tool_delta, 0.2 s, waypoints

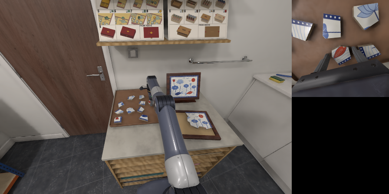R 45 647 724, 0 100 0, -11 0 99, 74. Base. Camera 1492, 0 63 77, 100 0 0

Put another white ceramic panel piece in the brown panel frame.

R500500500500500500473 B500500500
